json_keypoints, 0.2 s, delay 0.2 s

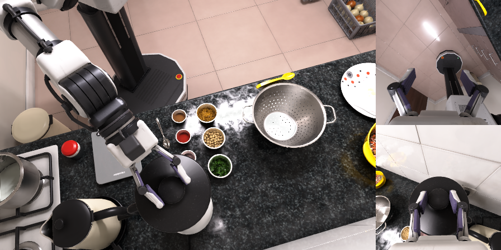R 739 -614 421, 78 -26 -57, -32 -95 0, 51. L 564 247 430, 0 0 -100, 0 -100 0, 96. Camera 829 -641 872, -25 31 -92, 86 50 -7
{"right": {"points": [645.9, -582.4, 489.9, 750.3, -580.7, 421.0, 727.5, -647.7, 421.1]}, "left": {"points": [564.1, 247.0, 549.7, 563.8, 189.2, 429.6, 563.8, 305.2, 429.8]}}

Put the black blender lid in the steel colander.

{"right": {"points": [645.9, -582.4, 495.5, 747.1, -590.5, 426.7, 730.9, -638.1, 426.9]}, "left": {"points": [564.1, 247.0, 549.6, 564.0, 189.1, 429.6, 564.0, 305.1, 429.7]}}
